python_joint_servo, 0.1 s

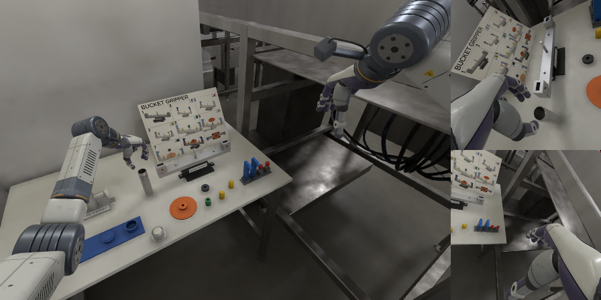R joints 89 46 -59 103 -114 98 -131, 582 -212 1288, 0 0 -100, 100 0 0, 96, tips 15 -12 123, 21 106 124, 4 106 125, -13 107 122, -28 104 102. L joints 49 23 -3 57 37 -76 -31, 715 367 1008, -1 0 -100, -93 37 1, 45, tips 15 -18 124, 23 -77 125, 7 -78 125, -10 -40 66, -21 -39 60. Torso joints 815. Base. Camera 137 5 1538, 78 5 -62, 6 -100 0
right.servo_j([1.561, 0.794, -1.031, 1.806, -1.995, 1.705, -2.283])
right.gripper.move(0.096)
right.move_thumb(0.015, -0.012, 0.123)
right.move_index(0.021, 0.106, 0.124)
right.move_middle(0.004, 0.106, 0.125)
right.move_ring(-0.013, 0.107, 0.122)
right.move_little(-0.028, 0.104, 0.102)
left.servo_j([0.858, 0.403, -0.047, 1.003, 0.648, -1.333, -0.548])
left.gripper.move(0.045)
left.move_thumb(0.015, -0.018, 0.124)
left.move_index(0.023, -0.077, 0.125)
left.move_middle(0.007, -0.078, 0.125)
left.move_ring(-0.010, -0.040, 0.066)
left.move_little(-0.021, -0.039, 0.060)
torso.move(0.815)
base.move(0.000, 0.000, 0.000)

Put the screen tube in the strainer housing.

right.servo_j([1.561, 0.795, -1.030, 1.807, -1.994, 1.705, -2.282])
left.servo_j([0.864, 0.398, -0.049, 0.966, 0.659, -1.309, -0.586])
left.gripper.move(0.048)
left.move_thumb(0.015, -0.015, 0.124)
left.move_index(0.023, -0.078, 0.125)
left.move_middle(0.007, -0.079, 0.125)
